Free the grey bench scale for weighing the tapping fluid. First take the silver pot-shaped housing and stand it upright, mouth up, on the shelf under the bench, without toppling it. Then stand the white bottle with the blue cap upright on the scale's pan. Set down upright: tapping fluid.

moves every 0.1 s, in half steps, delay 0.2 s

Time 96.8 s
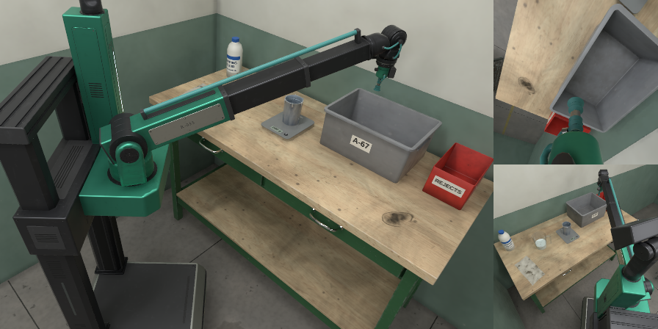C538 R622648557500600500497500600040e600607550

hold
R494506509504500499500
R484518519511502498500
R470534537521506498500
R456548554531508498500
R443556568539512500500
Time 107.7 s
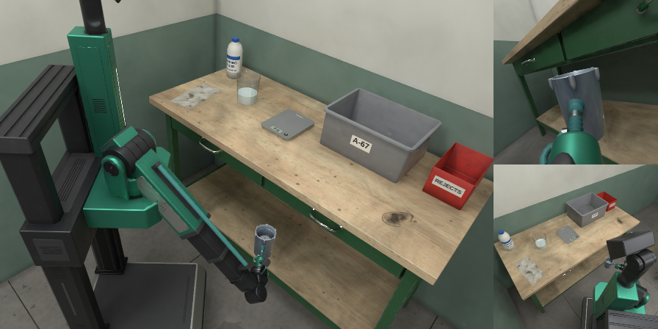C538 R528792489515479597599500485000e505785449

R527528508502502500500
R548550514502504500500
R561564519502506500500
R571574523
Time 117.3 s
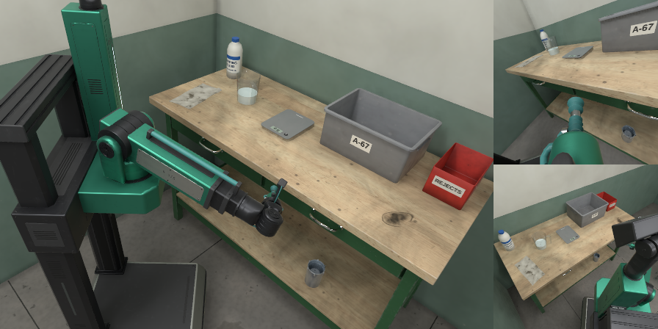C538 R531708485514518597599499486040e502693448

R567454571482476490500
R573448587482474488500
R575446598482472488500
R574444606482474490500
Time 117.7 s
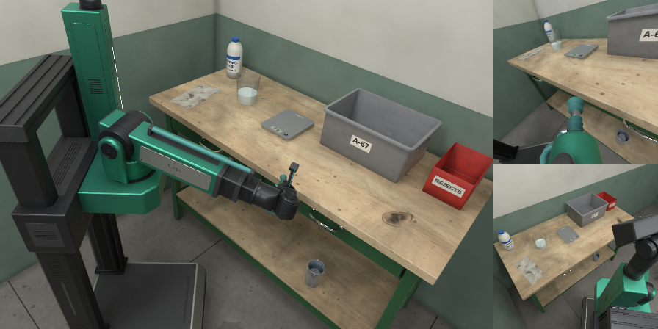C538 R544699499499530596600492503040e520682459

R569448609482474490500
R562454613482476490500
R557460616482476490500
R551464623481478492500
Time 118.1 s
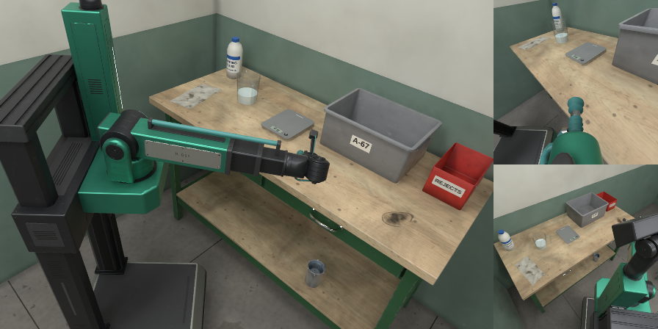C538 R556690519486541590597487521040e541668480

R545470624483480494500
R540474627481480494500
R537478633481478492500
R529484633481480494500
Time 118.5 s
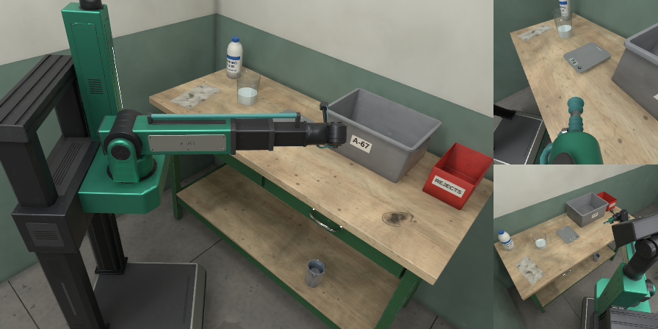C538 R568682548473556578590486541040e556656507

R523486634481482494500
R516490634479484493500
R510494635479484492500
R504496636479484492500
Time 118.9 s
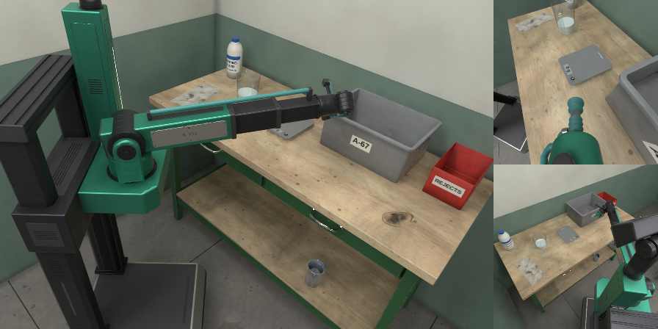C538 R573679576466568565583489555040e565649538

R499496637481484492500
R493494640481484492500
R489494637482484490500
R483494637482486488500
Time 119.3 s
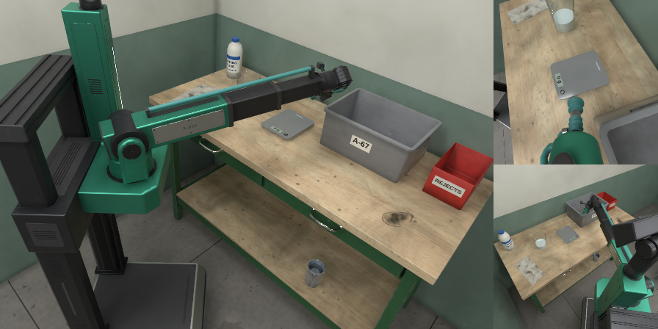C538 R573678605464579550575493565040e568643569

R477494638482486488500
R472492633484486488500
R468490632486486489500
R461488633486488487500
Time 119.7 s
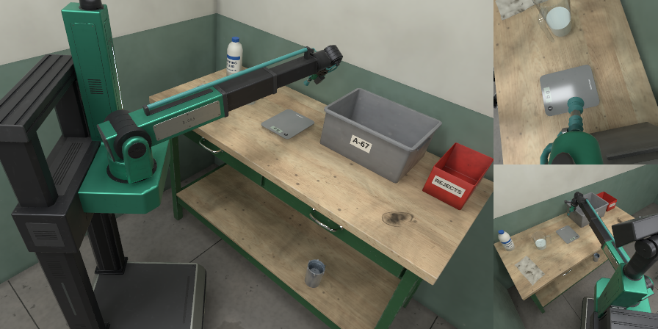C538 R568677633466587536568496574040e564638601

R458490628486488487500
R452488629486488487500
R449488626488488487500
R443486623489488485500
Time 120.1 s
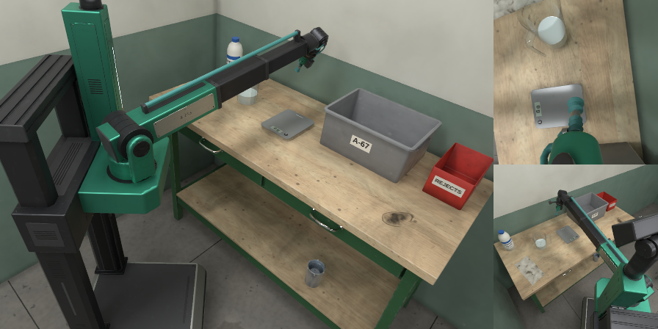C538 R560675657471592525561498579040e555634632

R439486624489488485500
R433486623491488486500
R431484620491488486500
R426482615493490486500
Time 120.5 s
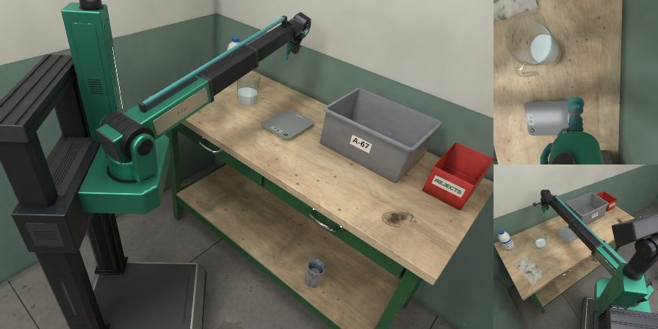C538 R548672683479597515554499584040e541629660

R425482611493490486500
R419484610493490484500
R415484611493488484500
R410486606495488487500
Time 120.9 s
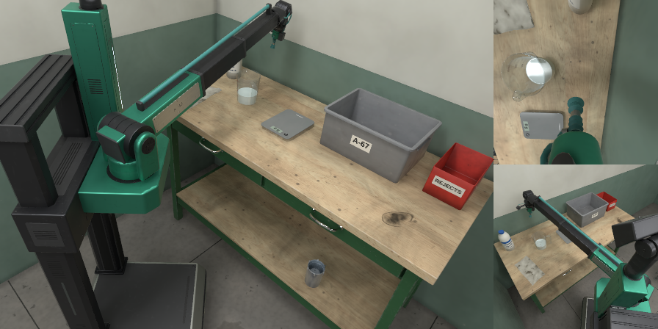C538 R533669707488599508547499588040e523625685

R407490599496490489500
R402500594496488491500
R397508591495488493500
R401514579497488497500
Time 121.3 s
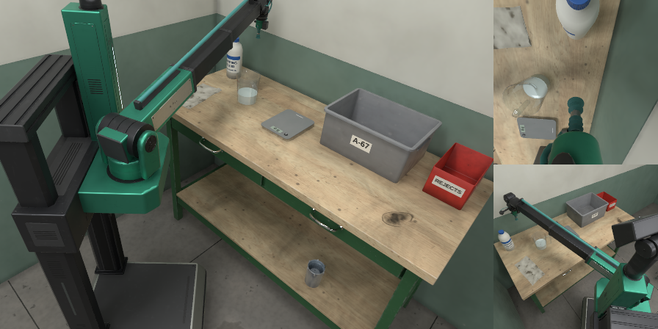C538 R514666728498600503540498592040e503623707

R415516564498490500500
R437514544498492500500
R462508525
R483504511500498500500
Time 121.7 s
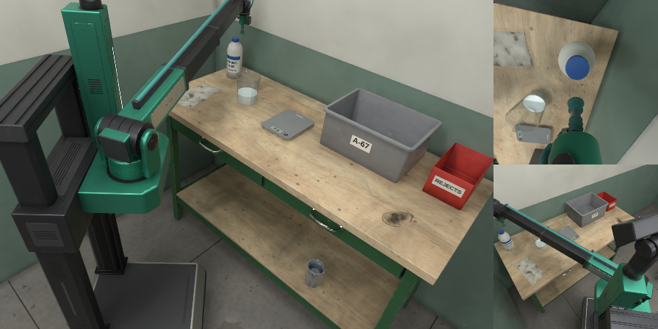C538 R494670745500600500531500595040e486626721

R493502503
hold
R500500500
hold
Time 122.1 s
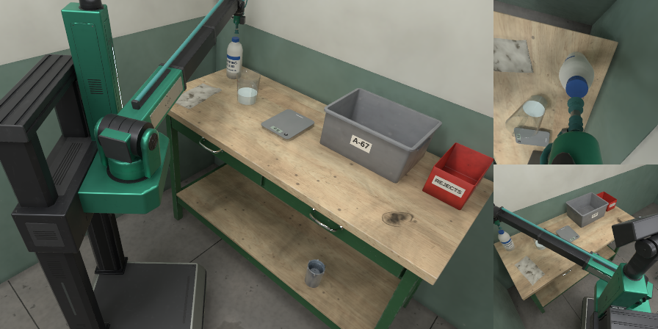C538 R491670746500600500531500595040e484626723

hold
R500500500500500500460
R500502500
R500506502
R498510502
R497512503
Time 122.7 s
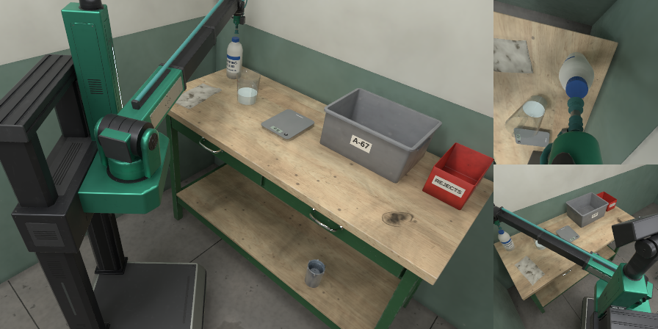C538 R491671746500600500531500595040e484627723

R497510503
R500510502
R500510502
R500510502
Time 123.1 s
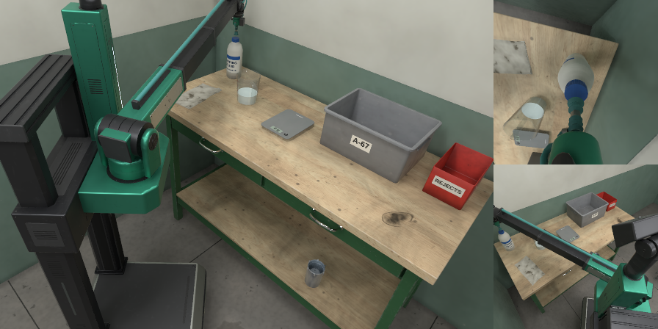C538 R491673747500600500531500595000e483629724

R498510502
R498510500
R500508500
R500508500
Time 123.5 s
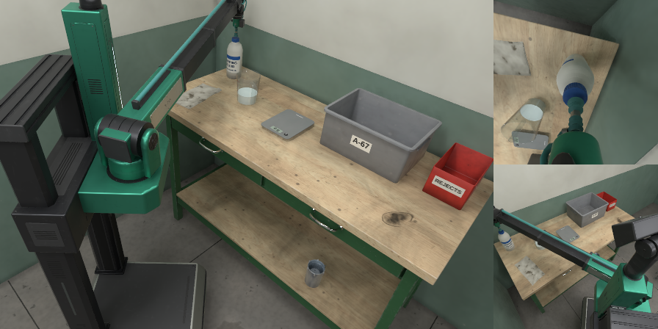C538 R491676747500600500531500595000e483631724

R500510500
R500510500
R500498500
hold
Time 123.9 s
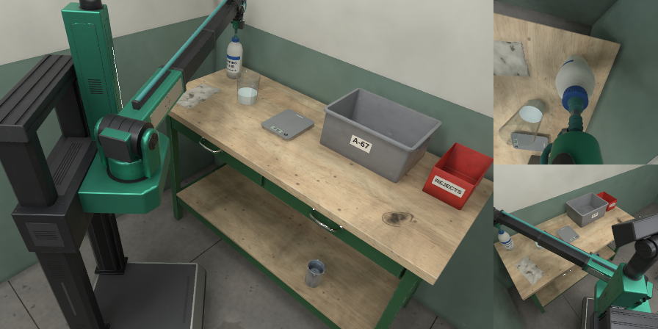C538 R491677747500600500531500595000e483632724

hold
hold
hold
hold
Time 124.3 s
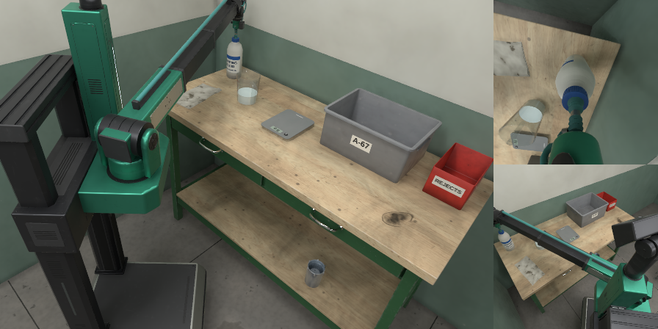C538 R491677747500600500531500595000e483632724

R500488500
R502474498
R508454493
R517442485500502500500
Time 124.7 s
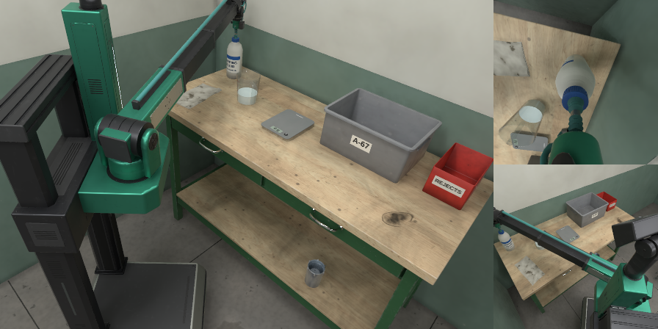C538 R491677748500600500531500595000e483631724

R540442474500504500500
R563456462500508500500
R580474450500508500500
R588486443500510500500
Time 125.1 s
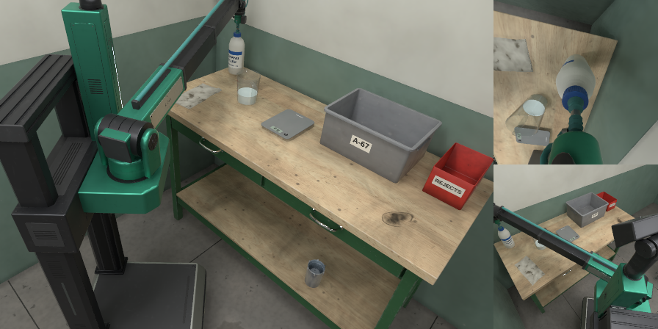C538 R496667744500600500532500595000e490623720

R588492441500510500500
R590492441500510500500
R588492443500510500500
R588492441500510500500
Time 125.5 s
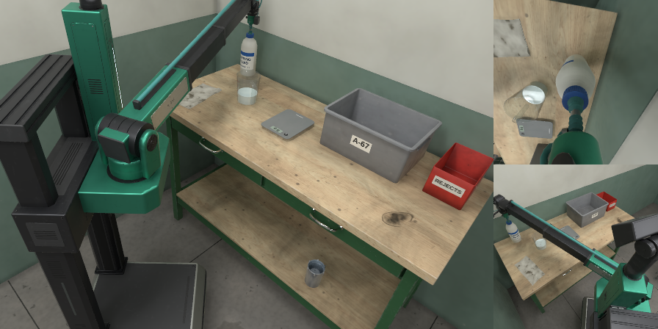C538 R514666733500600500539500592000e506622709

R587494439500512500500
R583494436500512500500
R578494431500510500500
R573494426500510500500
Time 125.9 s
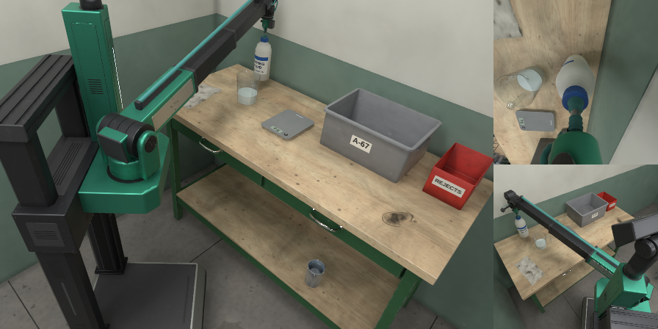C538 R535666719500600500547500588000e523622697

R567494418500512500500
R560494412500512500500
R550494408500512500500
R543494405500512500500
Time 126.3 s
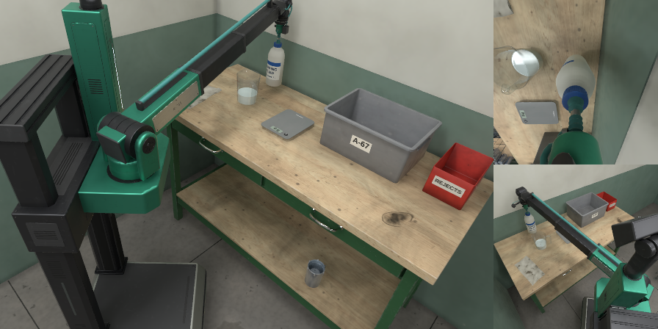C538 R549666703500600500554500584000e536622682

R535494401500512500500
R528494400500510500500
R520492396500510500500
R513492392500510500500
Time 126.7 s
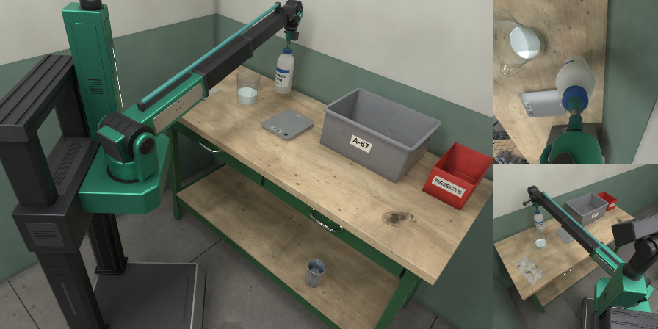C538 R557666683500600500561500579000e542623663

R506494395500510500500
R504494393500510500500
R502494396498510500500
R502494394498510500500
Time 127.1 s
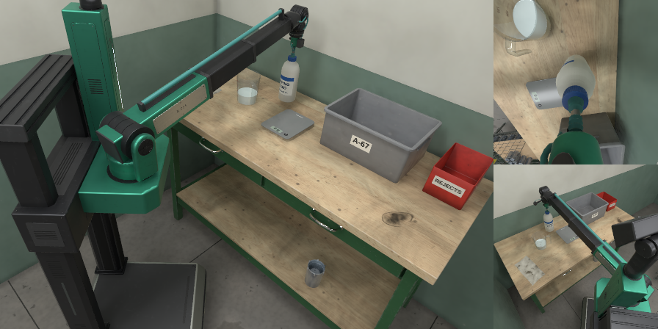C538 R559667664500600501566500575000e543623642

R501494398500510500500
R500494402500510500500
R499496416500508500500
R501498427500508500500
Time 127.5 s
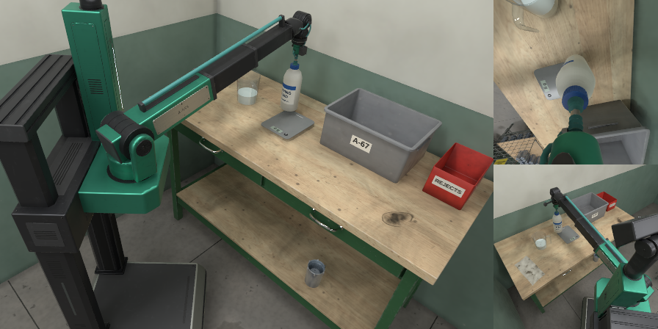C538 R559666642500600500571500570000e542624622

R502502443
R503508456500504500500
R504512472
R503512484
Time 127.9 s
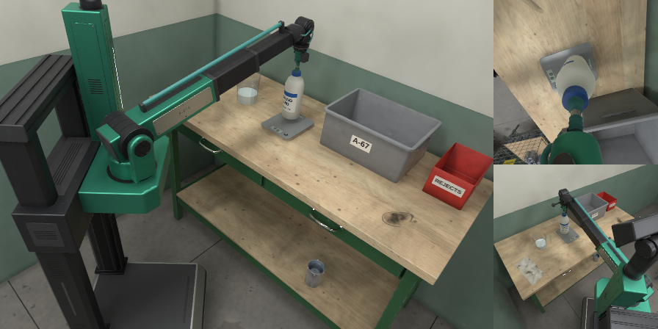C538 R560668628500600500574500567000e542625611

hold
R500498498
hold
hold
